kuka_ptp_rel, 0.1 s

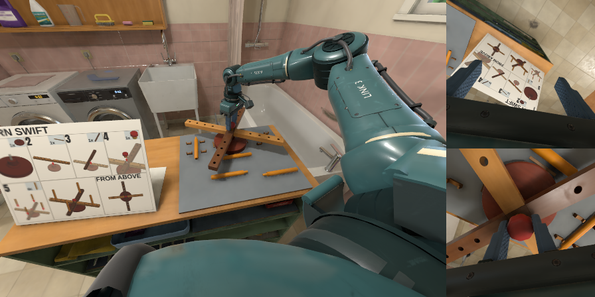R joints 111 40 -132 68 -64 70 173, 567 -343 114, 1 0 -100, -43 90 -1, 34. L joints -14 147 49 86 146 -107 38, 354 221 491, 0 0 -100, 0 100 0, 110. Torso joints 442. Base. Head -29 43. Camera 102 -40 495, 63 -36 -69, -49 -87 0

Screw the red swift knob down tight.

R: PTP_REL {A1 -0.02, A2 -0.06, A3 0.00, A4 -0.05, A5 0.01, A6 0.01, A7 0.01}
R: GRIP(24.9)
